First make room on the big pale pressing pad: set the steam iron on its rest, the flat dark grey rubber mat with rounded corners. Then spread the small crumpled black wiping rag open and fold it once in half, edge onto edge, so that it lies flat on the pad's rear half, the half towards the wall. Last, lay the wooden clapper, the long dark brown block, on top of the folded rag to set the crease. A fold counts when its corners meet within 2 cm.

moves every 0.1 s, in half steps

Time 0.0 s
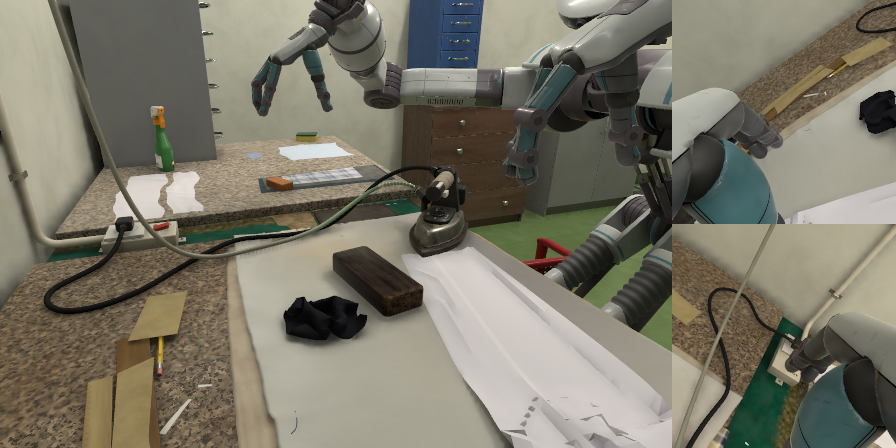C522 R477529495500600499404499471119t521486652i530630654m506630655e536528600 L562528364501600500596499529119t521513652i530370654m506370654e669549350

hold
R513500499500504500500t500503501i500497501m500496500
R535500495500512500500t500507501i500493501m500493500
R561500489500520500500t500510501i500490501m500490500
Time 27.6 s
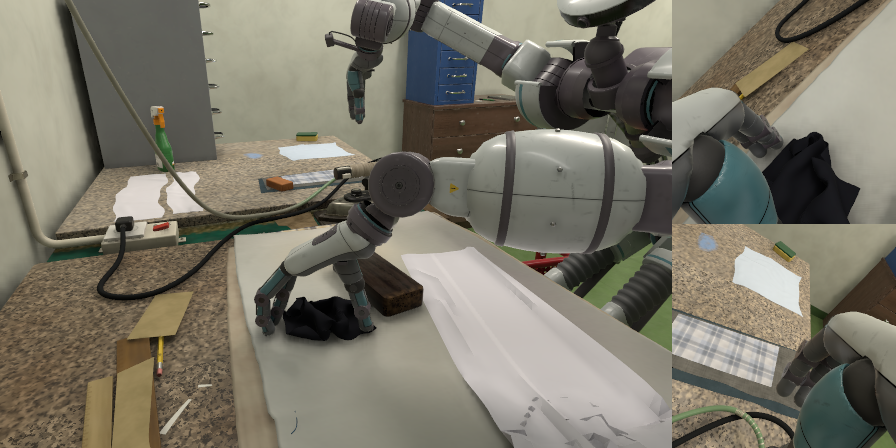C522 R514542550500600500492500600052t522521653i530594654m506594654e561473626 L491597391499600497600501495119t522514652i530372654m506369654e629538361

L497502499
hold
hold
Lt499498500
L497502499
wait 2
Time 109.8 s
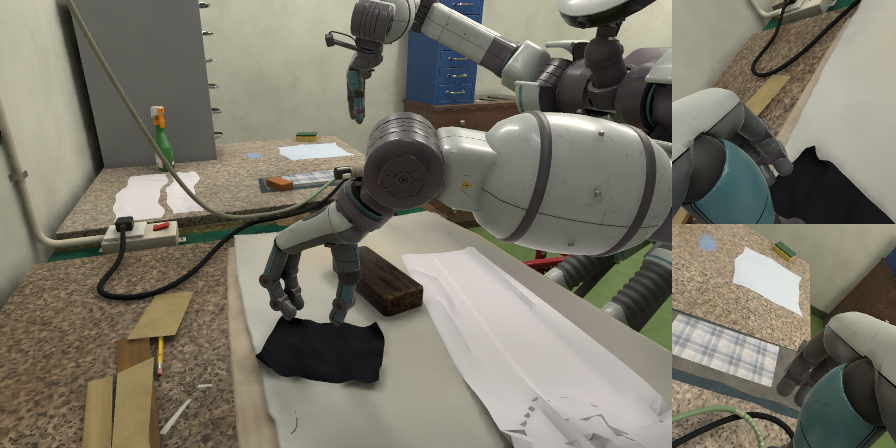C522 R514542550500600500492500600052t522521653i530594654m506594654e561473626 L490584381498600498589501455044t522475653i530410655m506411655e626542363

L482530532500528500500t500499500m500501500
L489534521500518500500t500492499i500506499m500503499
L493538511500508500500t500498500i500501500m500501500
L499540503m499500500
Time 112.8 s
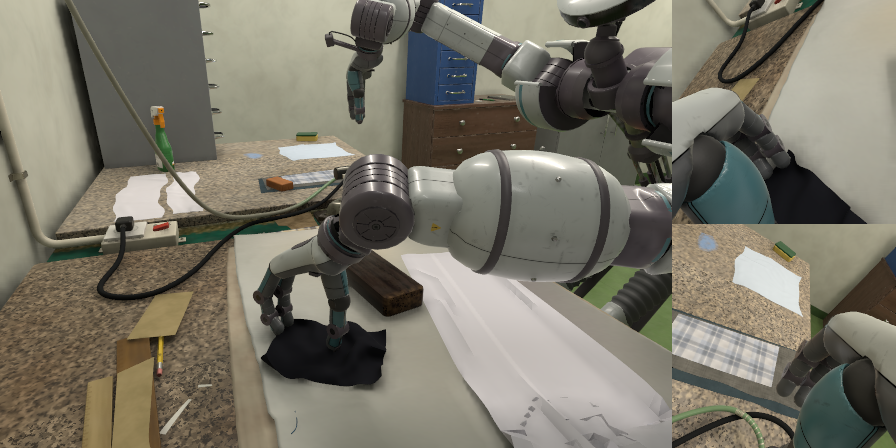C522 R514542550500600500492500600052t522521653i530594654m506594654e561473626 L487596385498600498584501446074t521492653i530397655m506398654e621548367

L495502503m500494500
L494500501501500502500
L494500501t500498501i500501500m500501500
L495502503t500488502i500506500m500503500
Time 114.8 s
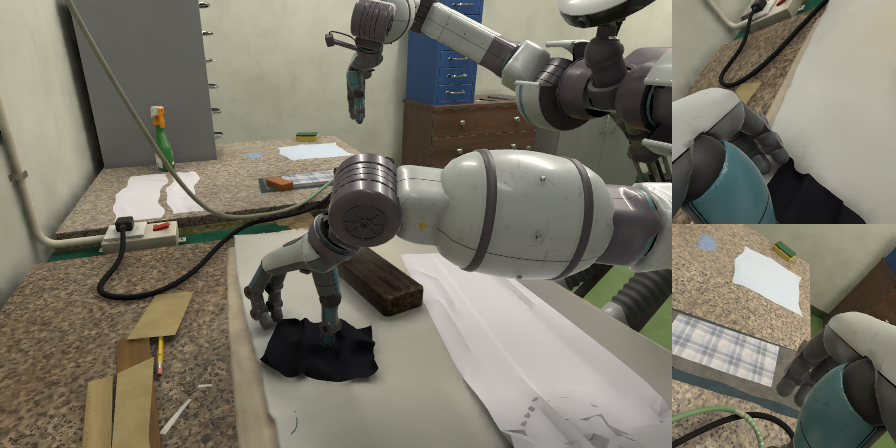C522 R514542550500600500492500600052t522521653i530594654m506594654e561473626 L484596387497600498584502446078t521492653i530394655m506394654e618548369

L500504504t500495500
L500504504497500499500
Lt501496500
hold
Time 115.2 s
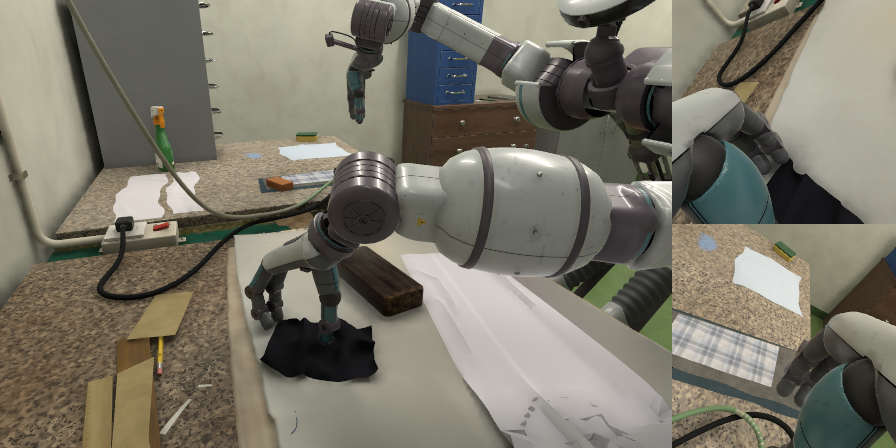C522 R514542550500600500492500600052t522521653i530594654m506594654e561473626 L484596388497600497584500446075t521489653i530394655m506394654e617548369

hold
Lt501498500
L500504500t501499500
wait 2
Lt501500500
Li501499499
hold
Lt501501501
hold
Li499501501
Lt502502500
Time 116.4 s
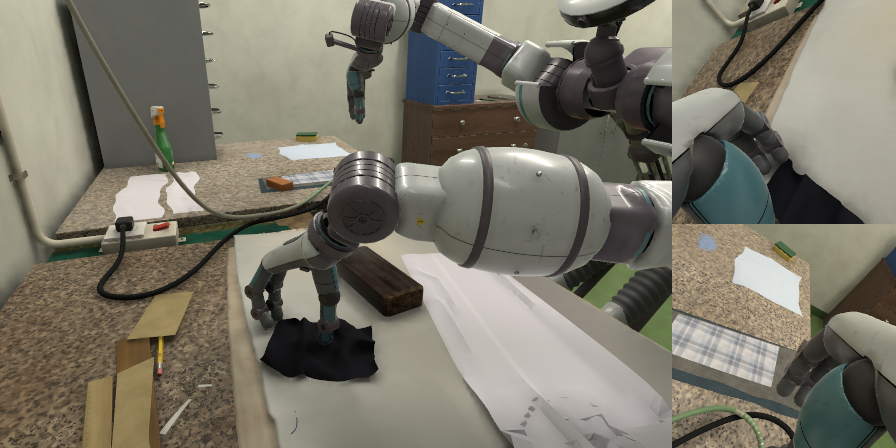C522 R514542550500600500492500600052t522521653i530594654m506594654e561473626 L484596388498600496584500445075t521489654i530393654m506394654e617548369

L500500500500500500500
L500486500
L502464499501500502500
L508444493501494502500t499500500
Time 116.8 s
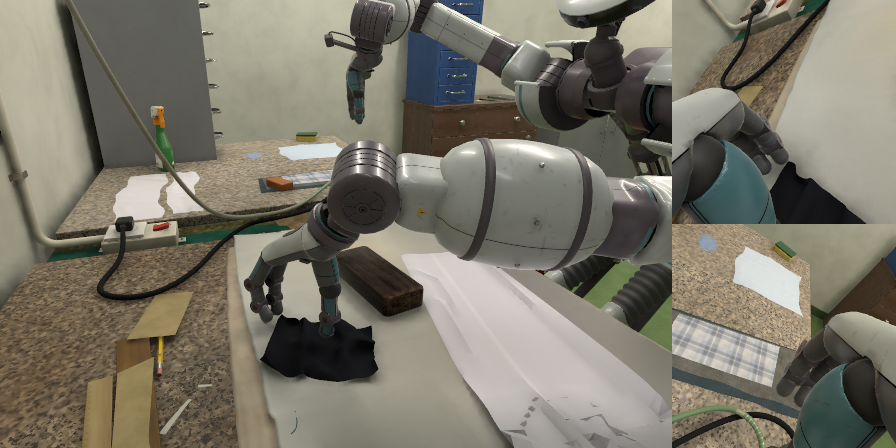C522 R514542550500600500492500600052t522521653i530594654m506594654e561473626 L484591388497600497584500446077t523491654i530394655m506394654e618547369

L513434487501484502500
L520448479501474502500
L526472473502466499500e542478472
L527488472502464499500
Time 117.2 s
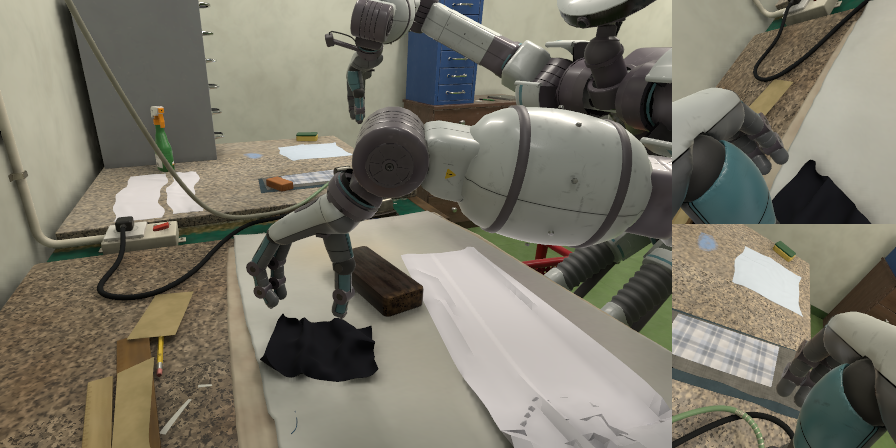C522 R514542550500600500492500600052t522521653i530594654m506594654e561473626 L489582383498600497593501464077t522491654i529394655m506394654e624542364

L528492469502464499500
L529492471503464501500
L529490471503462501500
L529490471502462499500
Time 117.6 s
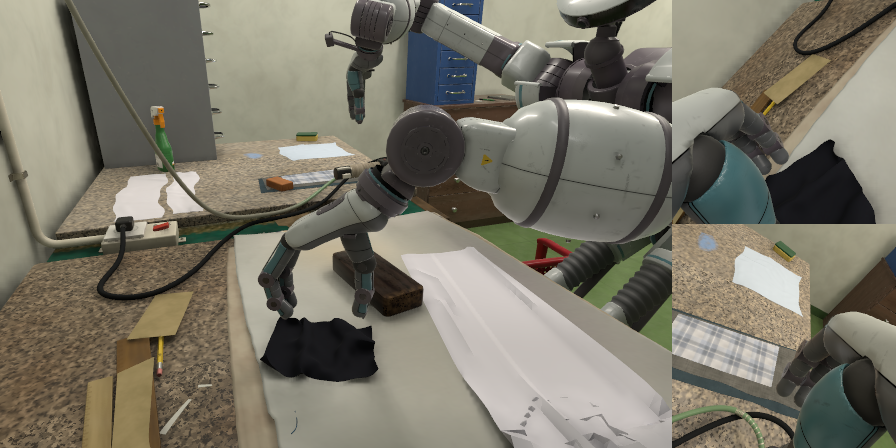C522 R514542550500600500492500600052t522521653i530594654m506594654e561473626 L495580377498600498600501491077t522491654i529394655m506394654e632540359

L527490472502464499500
L526490473502464499500e529484487
L529490471500464500500
L529490471500464500500
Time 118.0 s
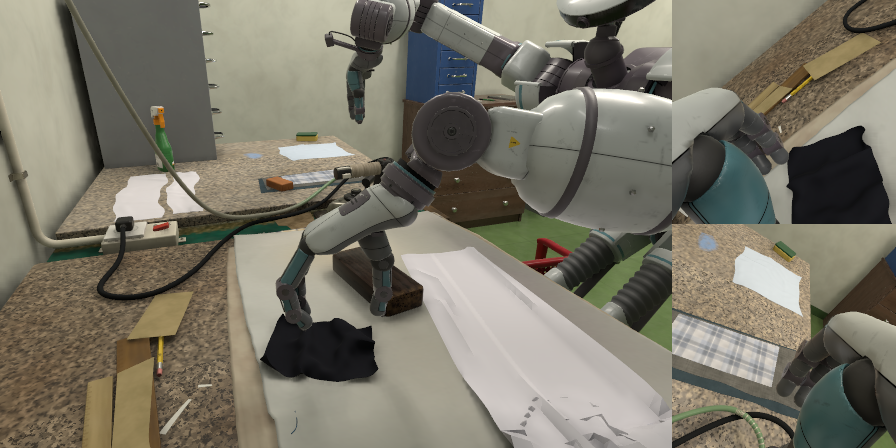C522 R514542550500600500492500600052t522521653i530594654m506594654e561473626 L501578371499600498598501518077t522491654i529394655m506394654e639538356

L527492472502466499500
L522494478502472499500
L516496483500478500500
L508498490500488500500
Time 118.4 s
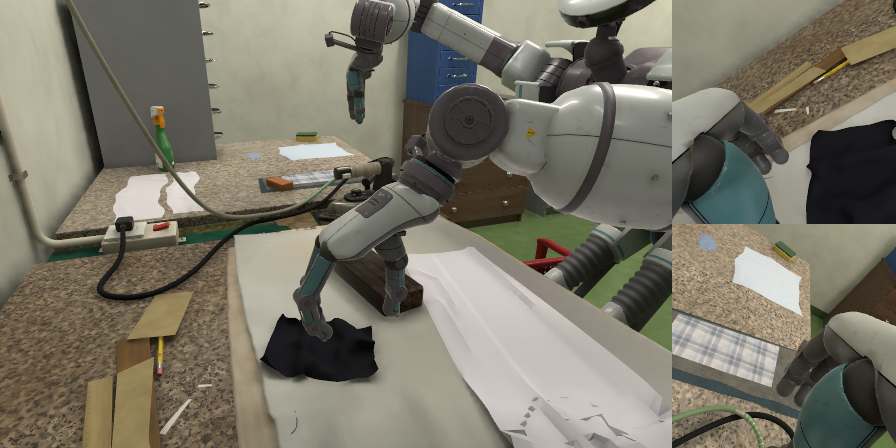C522 R514542550500600500492500600052t522521653i530594654m506594654e561473626 L505577366499600500593501536077t522491654i529394655m506394654e643537355

hold
hold
hold
L492506507499508498500t500499500i500501500m500502500
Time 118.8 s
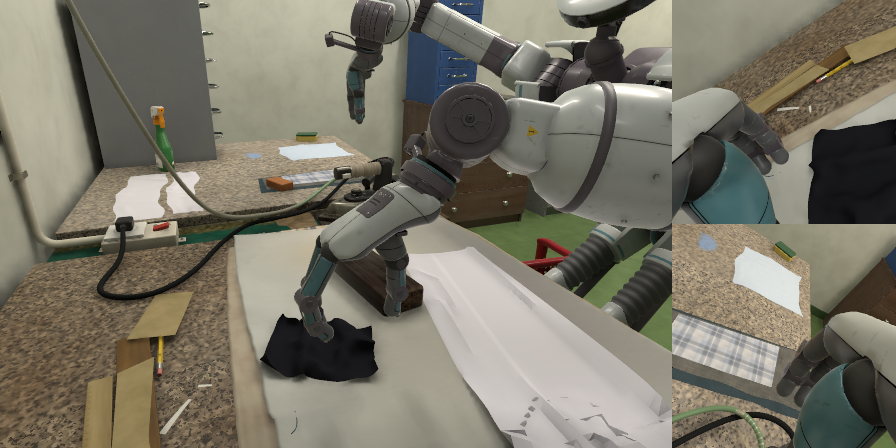C522 R514542550500600500492500600052t522521653i530594654m506594654e561473626 L505577366499600499593501536077t522491654i529394655m506394654e643537355

L484514517500516500500t500495500i500505500m500506500
L473522525500526500500t500492500i500508500m500509500
L468528529498534501500t500489500i500510500m500511500e477508509
L465530531498538501500t500490500i500511500m500511500
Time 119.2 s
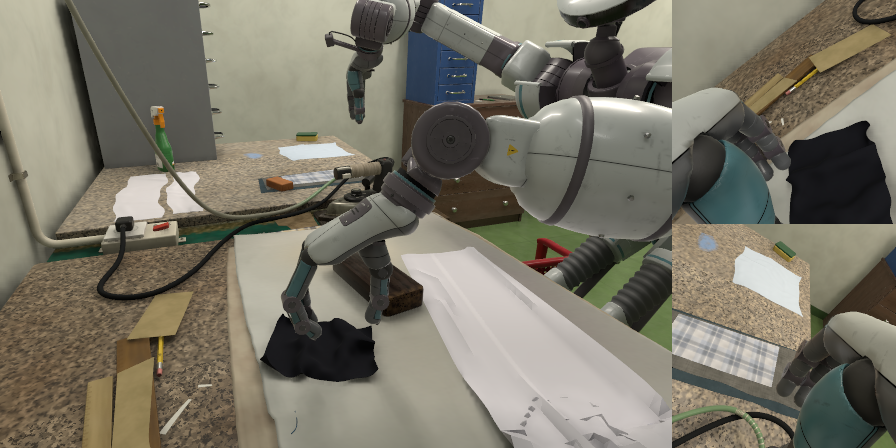C522 R514542550500600500492500600052t522521653i530594654m506594654e561473626 L499582371500600499599501516057t522481654i529403655m506405654e639539356

L466530532498538501500t499490500i500506500m500505500
L469530530501532502500t499492500i500506500m500505500
L475530524501526502500t500497500i500504500
L485536514501516502500t500500499i500502500m500501500
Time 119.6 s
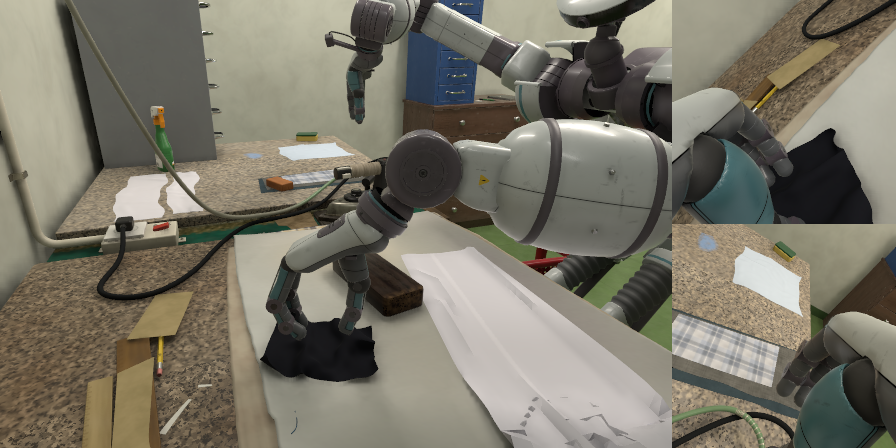C522 R514542550500600500492500600052t522521653i530594654m506594654e561473626 L493588377499600499600501494042t521473654i529411655m506411654e633542359

L492538507500508500500t500496499i500505499m500502500
L498540501t500499500i500501500m500501500
L500536500
L500522500
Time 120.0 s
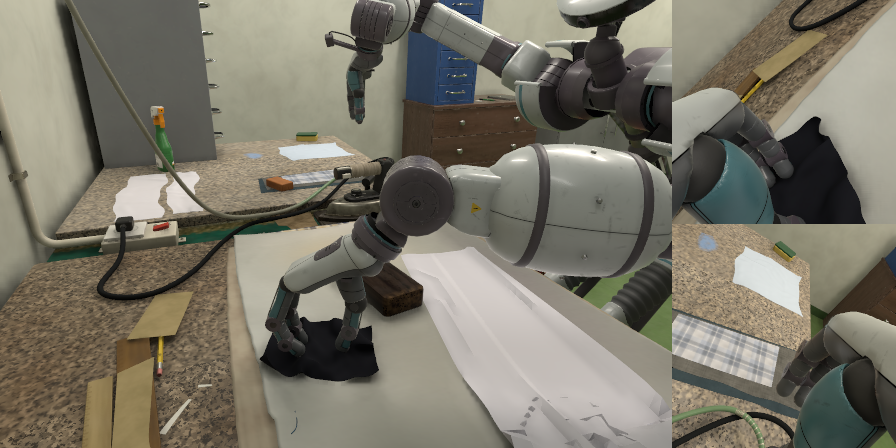C522 R514542550500600500492500600052t522521653i530594654m506594654e561473626 L493596378499600499600501492040t521472653i529413655m506412654e632546360

hold
L500504500
hold
Lt500498500i500503500m500502500
Lt500495500i500506500m500505500
Li500506500
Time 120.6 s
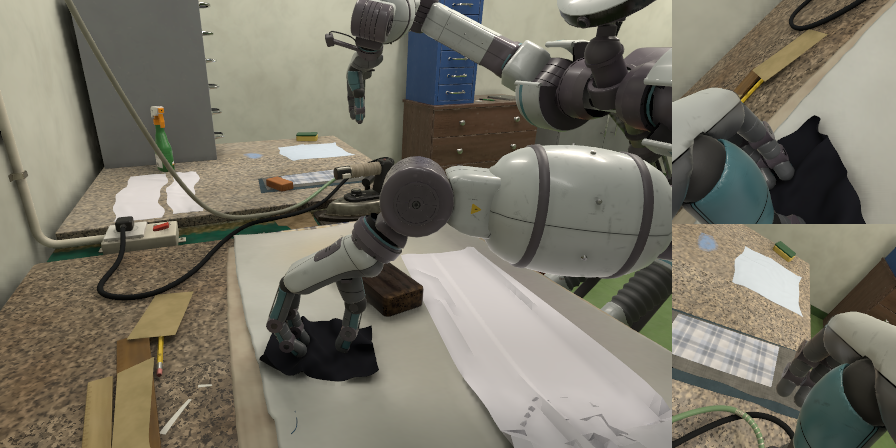C522 R514542550500600500492500600052t522521653i530594654m506594654e561473626 L493596378499600499600501492035t521471654i529416655m506415654e632546360

Lt500494500i500506500m500505500
Lt500494500i500506500m500505500
Lt500494500i500506500m500505500
Lt500494500i501507500m500505500
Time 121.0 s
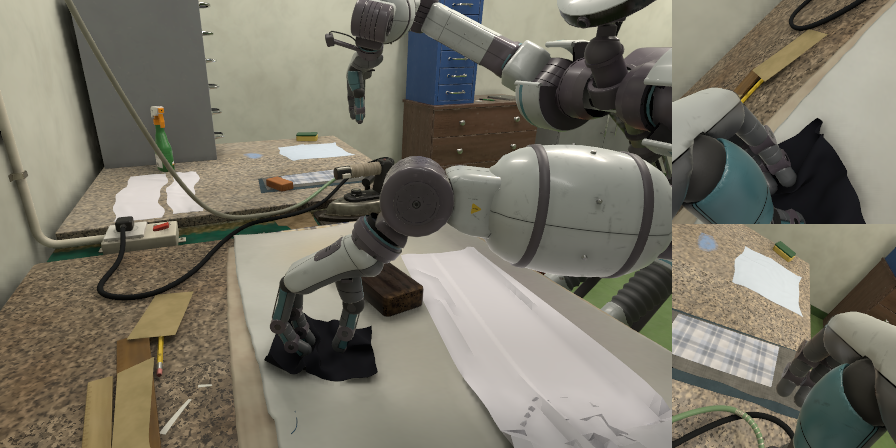C522 R514542550500600500492500600052t522521653i530594654m506594654e561473626 L493596378499600499600501492024t521467654i529424655m506421654e632546360

Lt500493499i501507499m500505500
L500502500t500492499i500507499m500505500
Lt500493499i500506500m500505500
L500502500t500495500m500505500
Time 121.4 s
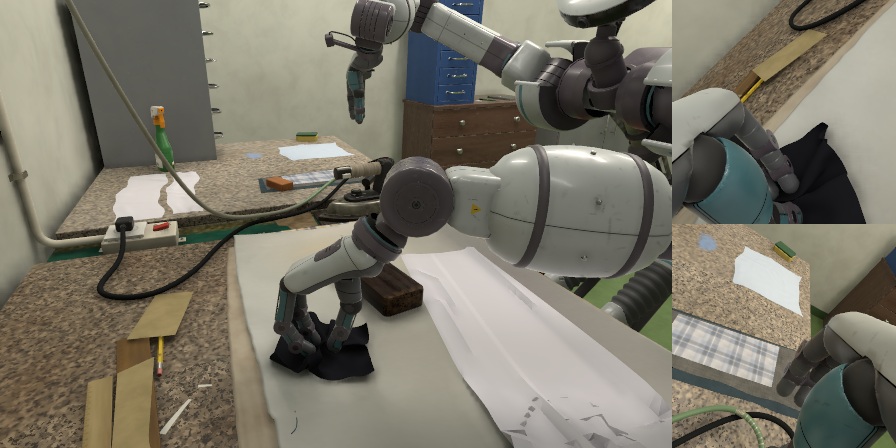C522 R514542550500600500492500600052t522521653i530594654m506594654e561473626 L493596378499600499600501492011t521460653i530431655m506426655e632546360

L500504500t500496500i500505500m500505500
Lt500495500i500506500m500505500
Lt500494500i500506500m500505500
L497504499t500494500i500505499m500505500
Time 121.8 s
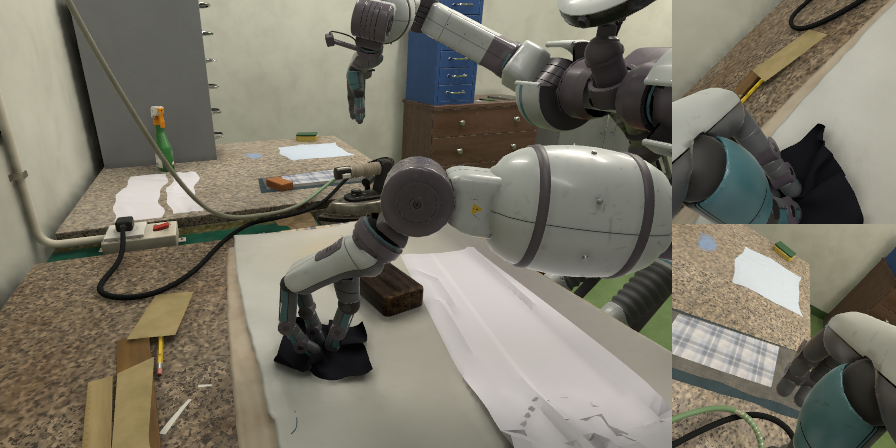C522 R514542550500600500492500600052t522521653i530594654m506594654e561473626 L493596378499600499600501492001t521456654i530437655m506433655e632546360

Lt500493500m500505500
Lt500492499m500506500
L499504498t501494498i500503499m500501499
Lt501491498i499505499m500502499
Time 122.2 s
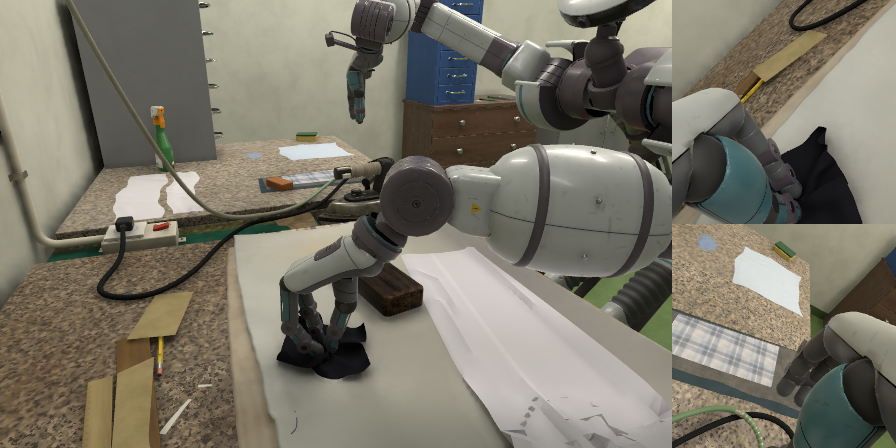C522 R514542550500600500492500600052t522521653i530594654m506594654e561473626 L493596378499600499600501492000t521455655i530438655m506437655e632546360

hold
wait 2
L500504500
Li500506498
L500494500
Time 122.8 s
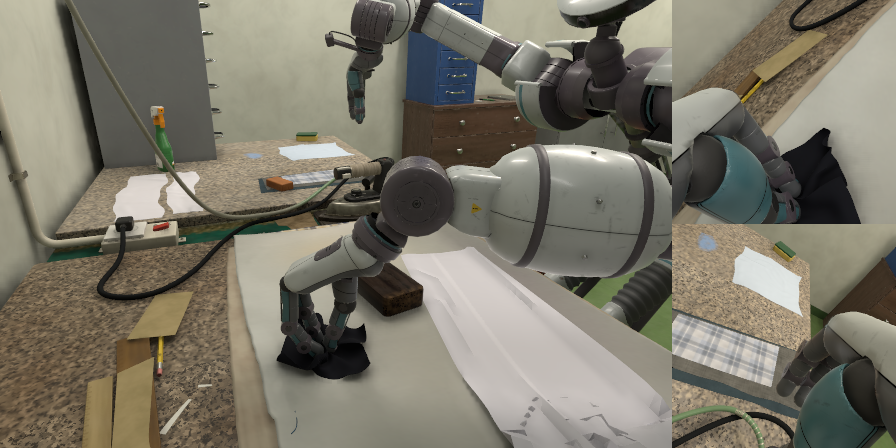C522 R514542550500600500492500600052t522521653i530594654m506594654e561473626 L493596378499600499600501492000t521454655i530436655m506437655e632546360

L500474500
L500454500
L500442500
L500438500
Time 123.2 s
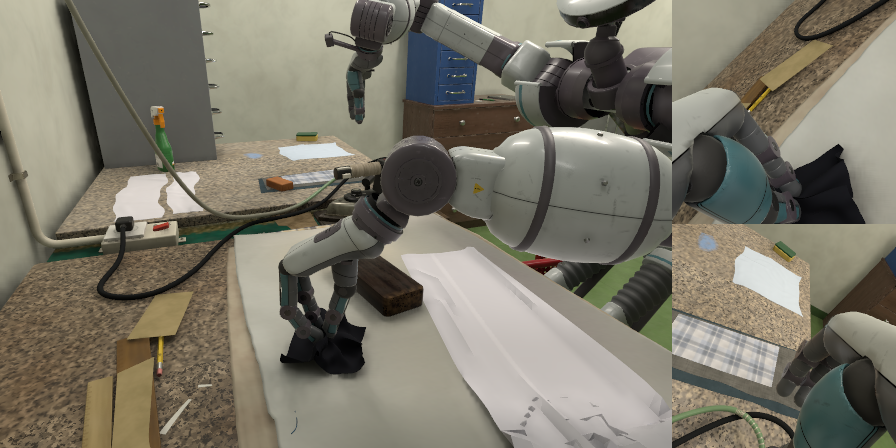C522 R514542550500600500492500600052t522521653i530594654m506594654e561473626 L493588378499600499600501492000t521454655i530436655m506438655e632543360

L502438499
L507444500502496499500e504472495
L514454501502488499500
L523466500500482500500
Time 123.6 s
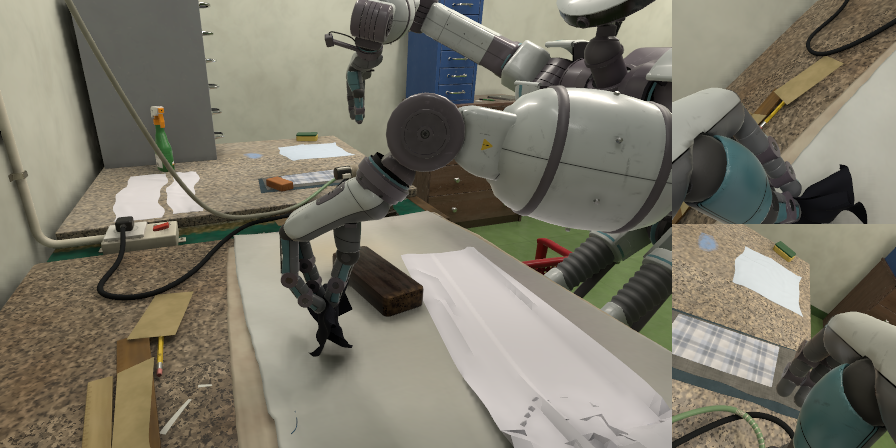C522 R514542550500600500492500600052t522521653i530594654m506594654e561473626 L494576378499600499600501496000t521454655i530436655m506438655e633538359

L527480502500480500500
L527488502502480499500
L528492500502480499500
L526490501500480500500
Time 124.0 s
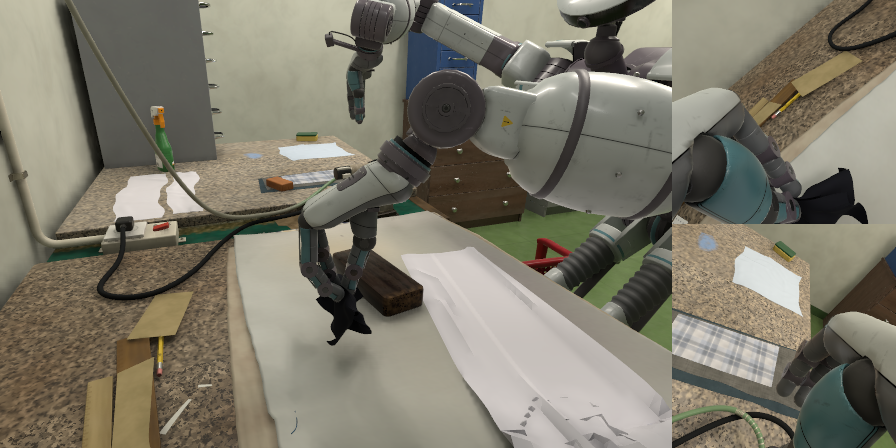C522 R514542550500600500492500600052t522521653i530594654m506594654e561473626 L500573378499600500599501511000t521454655i530436655m506438655e638537357

L529490501499480498500
L527490502499480498500
L524492502500482500500
L517494501500486500500
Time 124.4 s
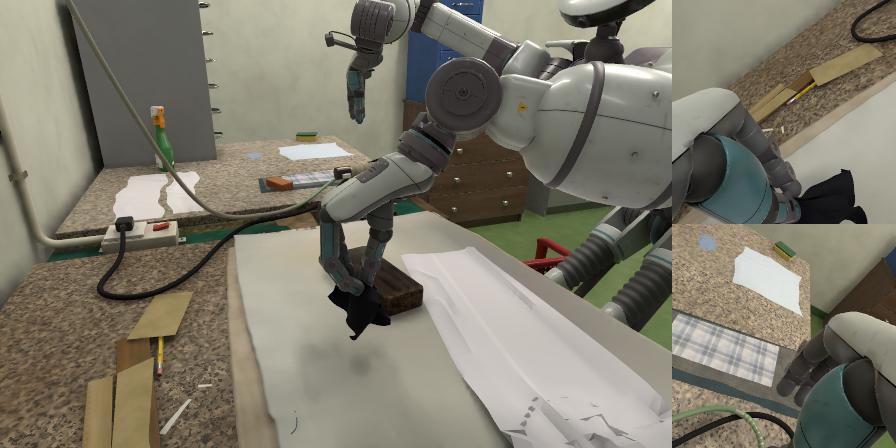C522 R514542550500600500492500600052t522521653i530594654m506594654e561473626 L505571378499600499597501524000t521454655i530436655m506438655e642536355

L509498499502492499500
hold
L500500500
hold
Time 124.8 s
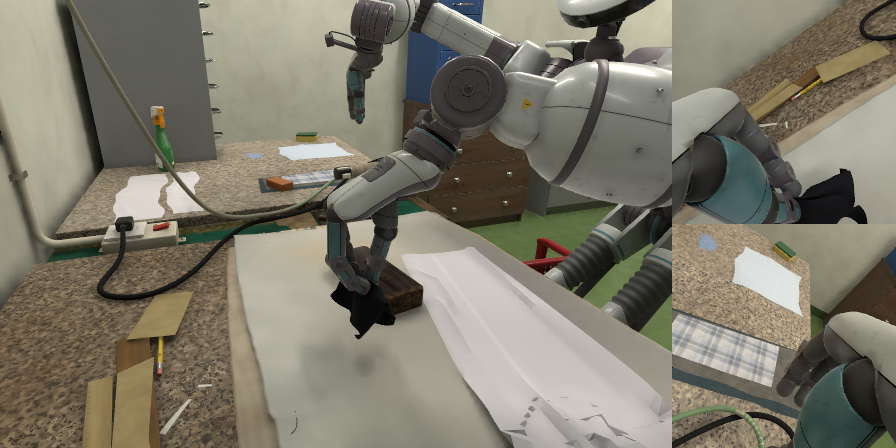C522 R514542550500600500492500600052t522521653i530594654m506594654e561473626 L507570378499600500596501529000t521454655i530436655m506438655e642536355

hold
hold
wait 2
L500514500500500493500
L498528501503500486500e481500507
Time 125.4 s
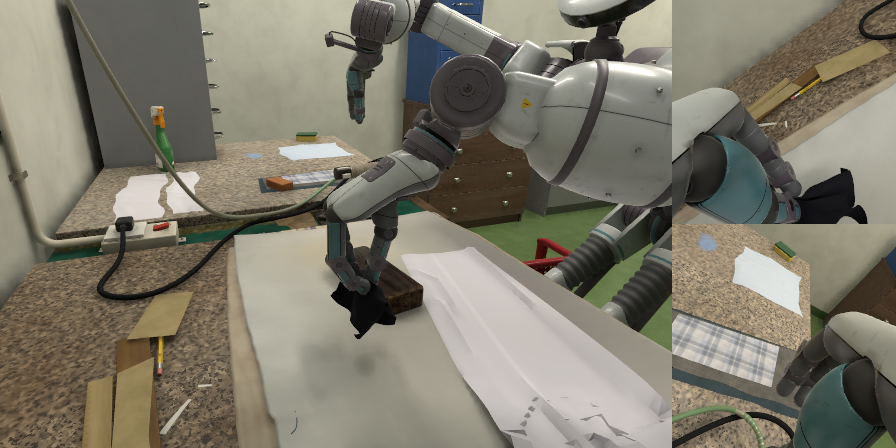C522 R514542550500600500492500600052t522521653i530594654m506594654e561473626 L507571378501600500596499529000t521454655i530436655m506438655e641536355

L496540500506500480500e471498510
L496542498506500480500
L495544499505500478500
L492542498506500480500
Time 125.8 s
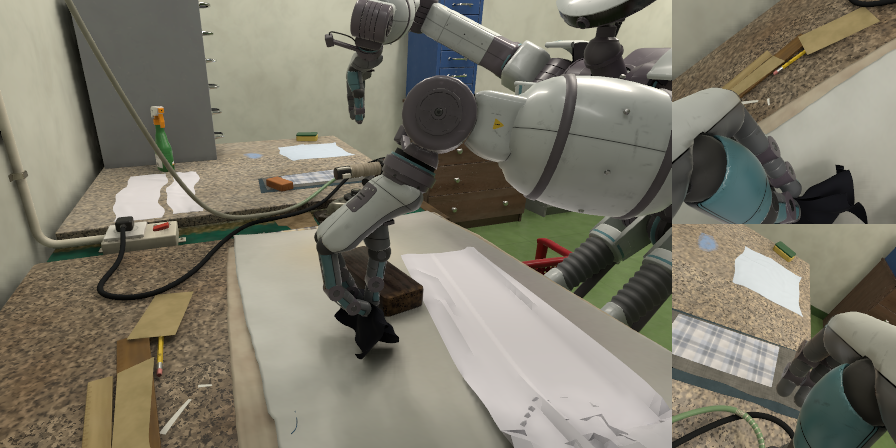C522 R514542550500600500492500600052t522521653i530594654m506594654e561473626 L507579378514599504595486528000t521454655i530436655m506438655e635536358

L479534496506500482500
L466524490504500488500
L455516487502500492500
L453514489500500493500
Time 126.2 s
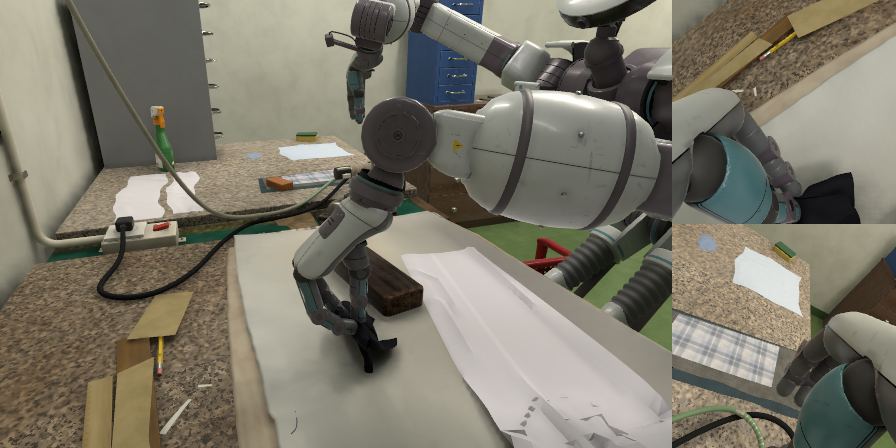C522 R514542550500600500492500600052t522521653i530594654m506594654e561473626 L501585377526596508592473527000t520454655i530436655m506438655e625538363

L457514491500500496500
L459516490501500497500e457496526
L463520490
L466520490499500498500
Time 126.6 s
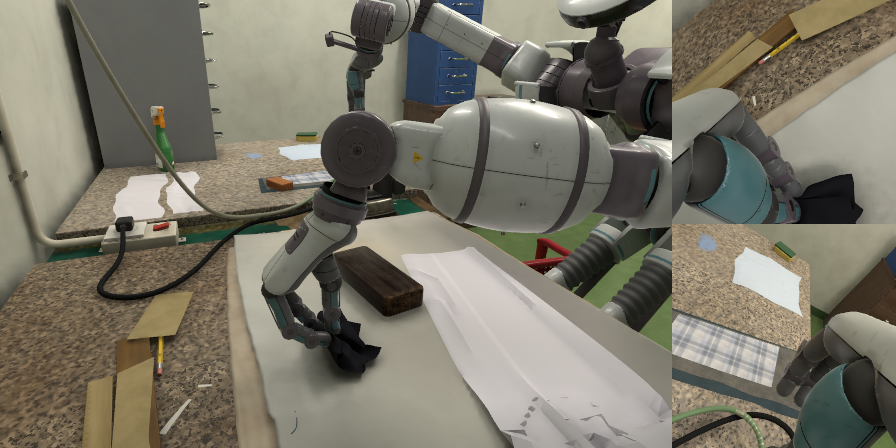C522 R514542550500600500492500600052t522521653i530594654m506594654e561473626 L492589375529595509591470527000t520454655i530436655m506438655e615538369

L467520492
L470520493
L474520492
L477516493
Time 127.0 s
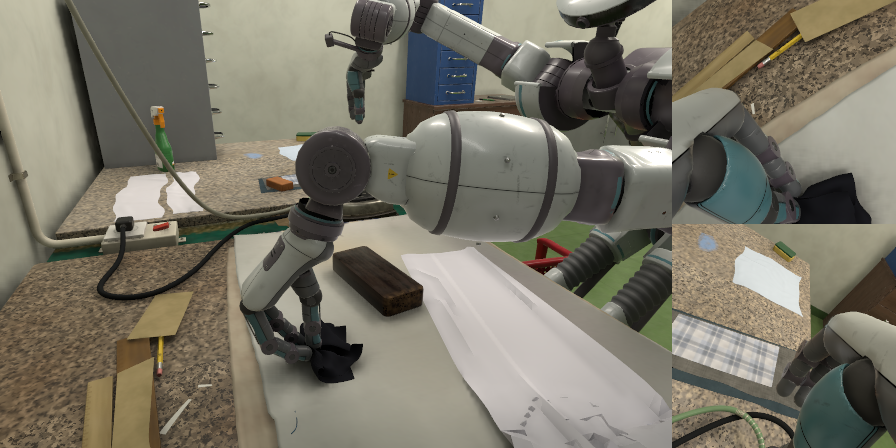C522 R514542550500600500492500600052t522521653i530594654m506594654e561473626 L487593373530595509591469527000t520454655i530436655m506438655e608539374

hold
L496504500
hold
L500500500
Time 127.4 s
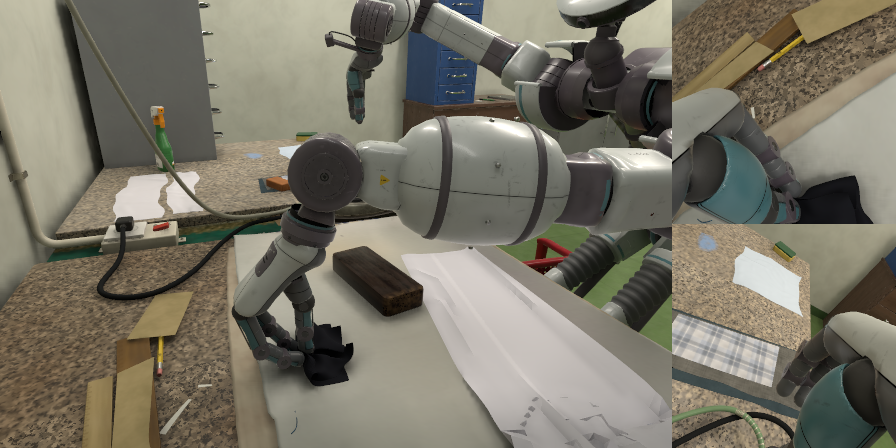C522 R514542550500600500492500600052t522521653i530594654m506594654e561473626 L484594373529595509591469527000t520454655i530436655m506438655e607540375

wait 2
L497500499t501494498i500503499m500499500
L495500499t501503499i500493501m500490501
L492500498t501513499i500484501m500482500
L493500497t501516500i499479500m500479500
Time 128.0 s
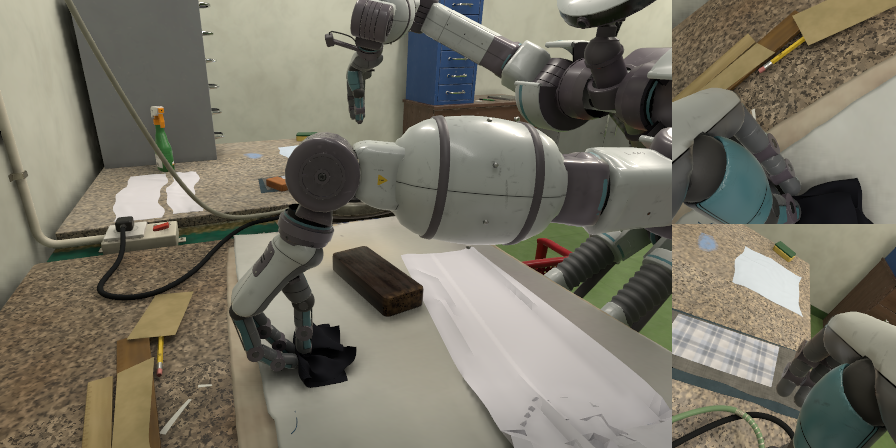C522 R514542550500600500492500600052t522521653i530594654m506594654e561473626 L483594372529595509591469527007t521457654i530430656m505428655e606539376

L493498497t500513499m500488499
L493498497i500492499m500493500
L492500498i500496499
L492500498t500501500
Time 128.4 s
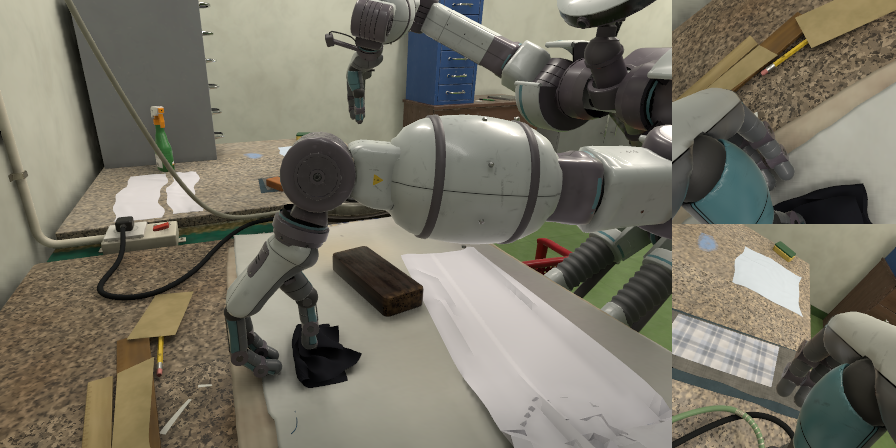C522 R514542550500600500492500600052t522521653i530594654m506594654e561473626 L482594372529595509591469527034t521469653i530415655m505415655e604539378

Li500499500
hold
hold
L502486499499504505500t500504500i500496500m500496500
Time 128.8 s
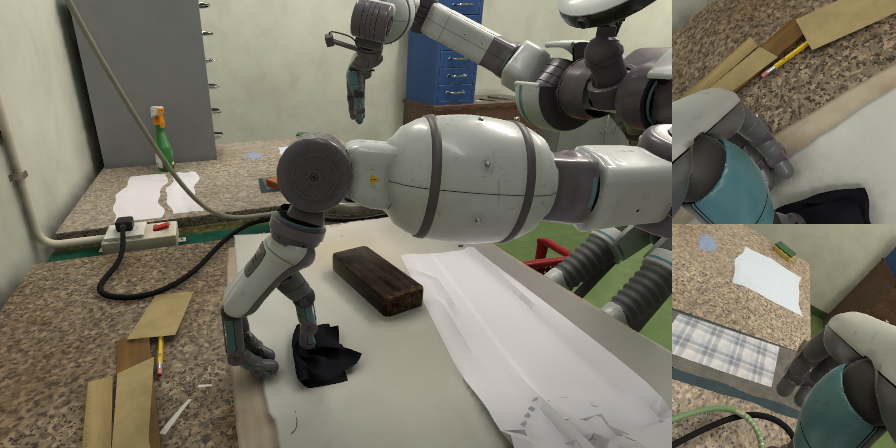C522 R514542550500600500492500600052t522521653i530594654m506594654e561473626 L481594372529595508591469527036t521470653i530414655m505414655e603539378

L503472501497510511500t500507500i500493500m500492500
L504464502497514514500
L507466503498516515500e533492473
L508470502499520514500
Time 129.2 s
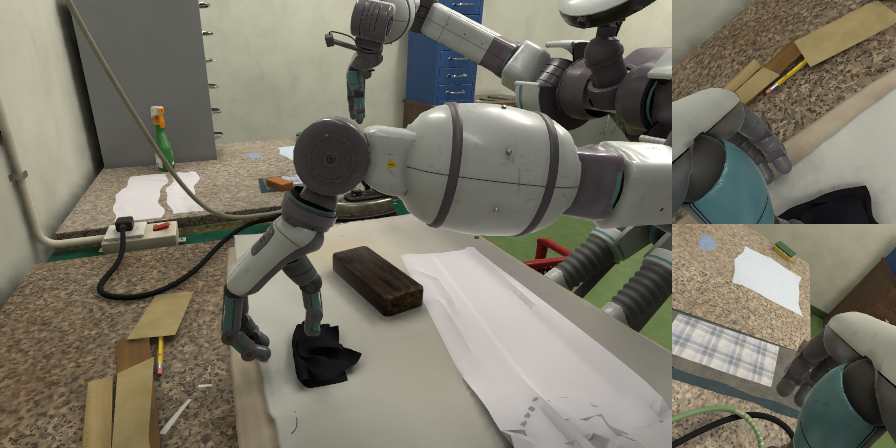C522 R514542550500600500492500600052t522521653i530594654m506594654e561473626 L482588372522597504595477521049t521476653i530407655m505407655e609538373

L511476503500526512500
L512484504501528509500
L514484503502528508500
L512484504502528508500
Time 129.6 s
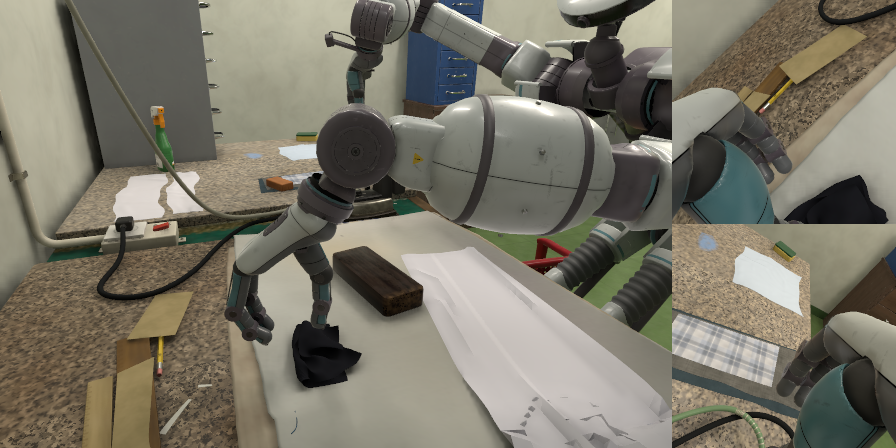C522 R514542550500600500492500600052t522521653i530594654m506594654e561473626 L483584372515599501599485503050t521477653i530407655m505406655e615539369

L514484503502528508500
L514484503502528508500
L512484504502528508500
L512484504502528508500
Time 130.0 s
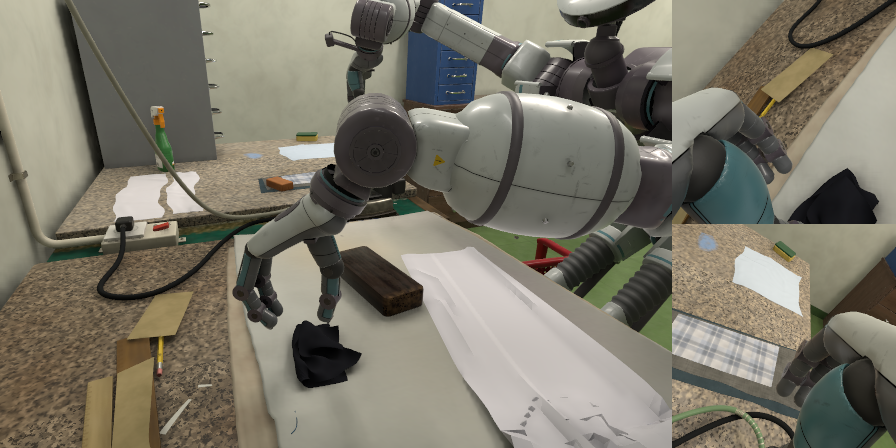C522 R514542550500600500492500600052t522521653i530594654m506594654e561473626 L486580373508600499597492479050t521477653i530407655m505406655e618540367

L514484503502528508500e514500492
L513484502502528508500e512498493
L511484503502526508500
L509488504501522506500
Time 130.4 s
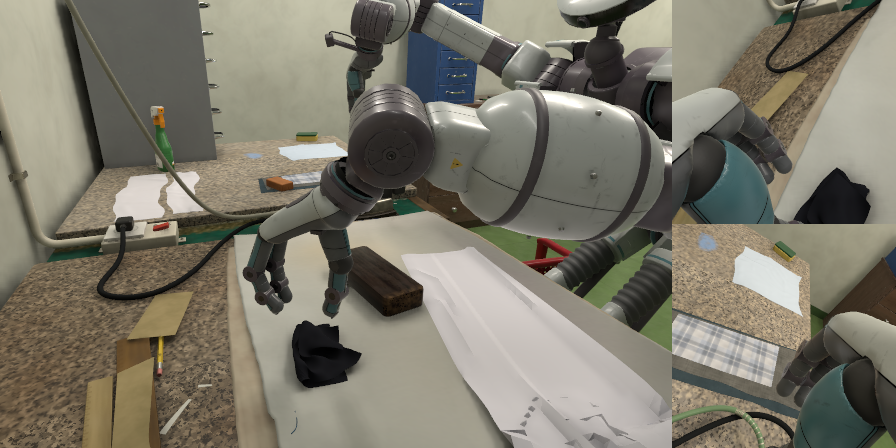C522 R514542550500600500492500600052t522521653i530594654m506594654e561473626 L489576374501600500591498460050t521477653i530407655m505406655e621540366

L507492503500516504500
L504496500501510502500
L502498499
L500500500
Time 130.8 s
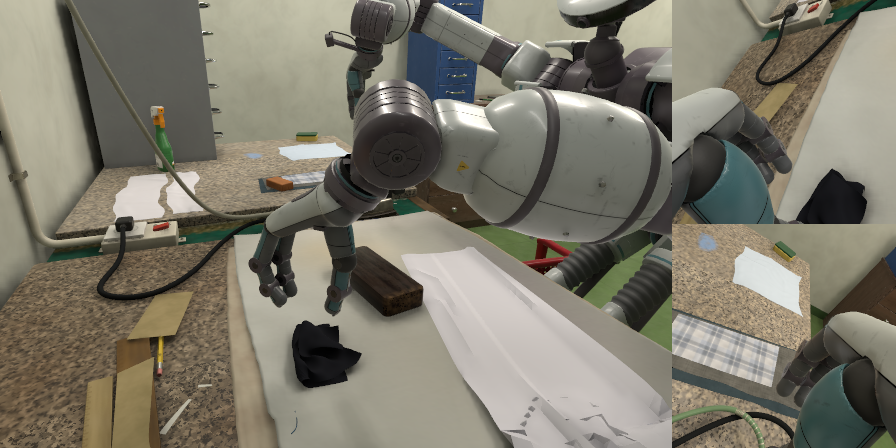C522 R514542550500600500492500600052t522521653i530594654m506594654e561473626 L489575374499600500588501452050t521477653i530407655m505406655e621541365

hold
L501502502500498500500t500498500i500502500m500502500
L500504504500492504500t500494500i500505500m500506500
L500510507502484508500t500491500i500509500m500509500
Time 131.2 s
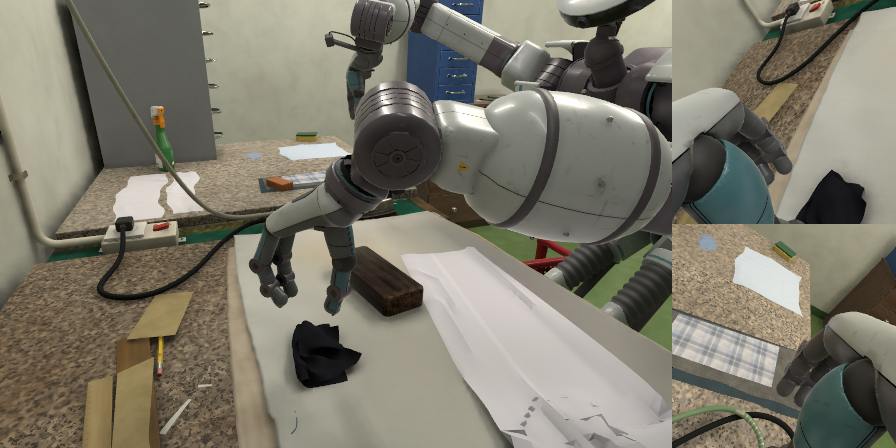C522 R514542550500600500492500600052t522521653i530594654m506594654e561473626 L489576375498600500589502454046t521475653i530409655m505409655e622541365

L498516508502478511500t500489500i500510500m500511500
L497518511501474513500t500496500i500505500m500506500
L498518513502472515500t500497500i500505500m500505500
L499520514502472515500t500502500i500501500m500501500
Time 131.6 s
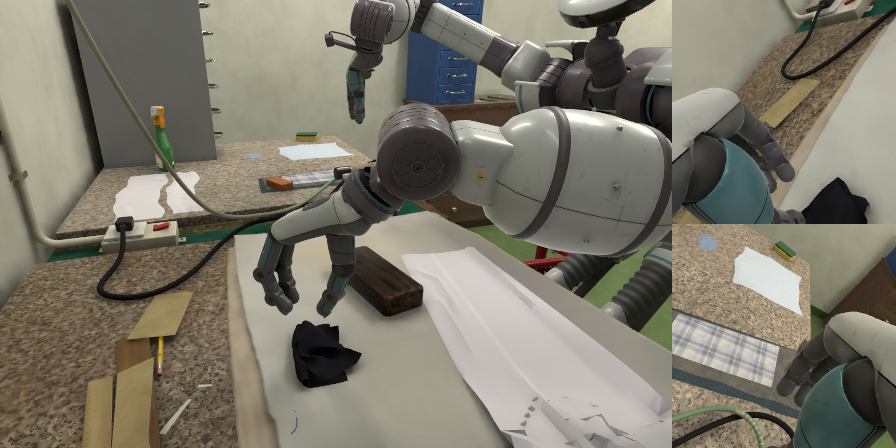C522 R514542550500600500492500600052t522521653i530594654m506594654e561473626 L489579376491600500595509469028t521466653i530417655m505418655e630545361

L499520514502472515500t500495499i500505499m500503499
L498520515502472515500t500500501i500501500m500501500e532508488
L499520514502472515500t500500501m500501500
L499520514504474514500t500494499i500504499m500502499
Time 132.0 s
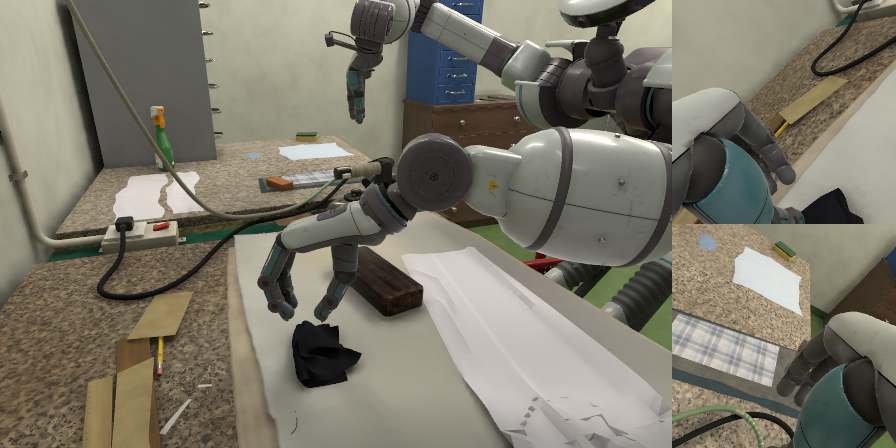C522 R514542550500600500492500600052t522521653i530594654m506594654e561473626 L488583380479598498598521492025t521466654i530420655m505420655e636547359

L500524512502478511500t500498500i501500500m501500500
L498526508501484509500i500499500m500499500
L499530505
L498532501t500501500
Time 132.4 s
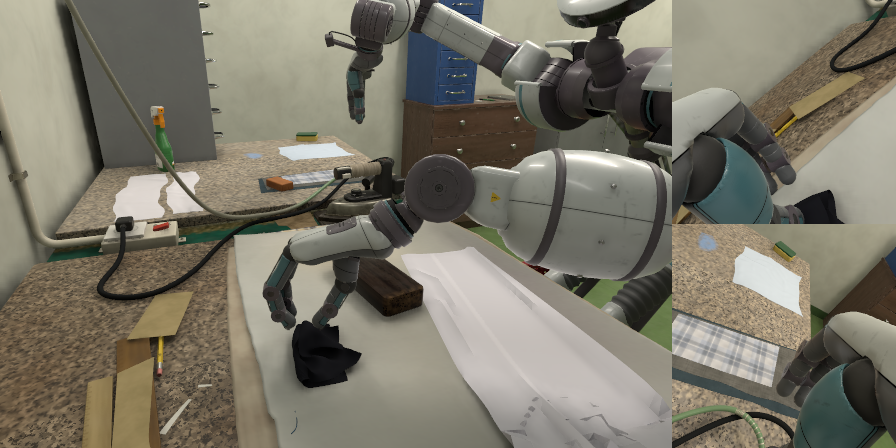C522 R514542550500600500492500600052t522521653i530594654m506594654e561473626 L487588382474596497596526504023t521464654i530421654m506420654e639551358

L500532500
L500532500
L500518500
hold
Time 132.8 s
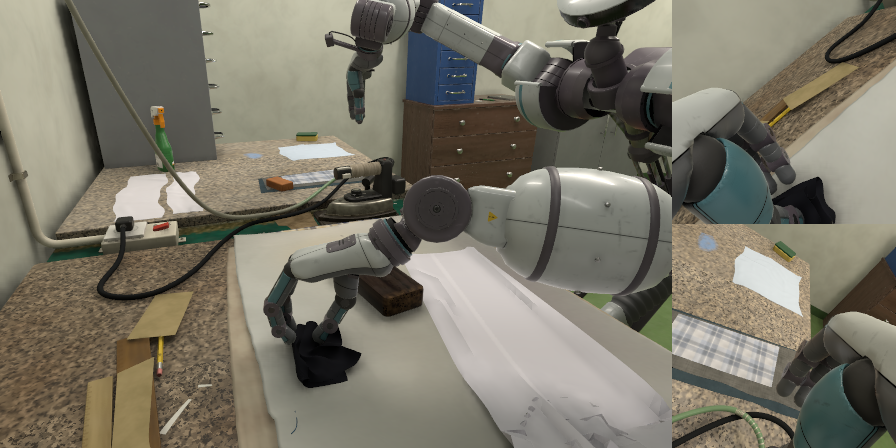C522 R514542550500600500492500600052t522521653i530594654m506594654e561473626 L487594382474596497596526503023t521464653i530420654m506420654e639554359

hold
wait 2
L504502500501498502500t500496500i500503500m500503500
L507504500500498504500t500494500i500504500m500505500
L510504501499500505500i500504500m500505500
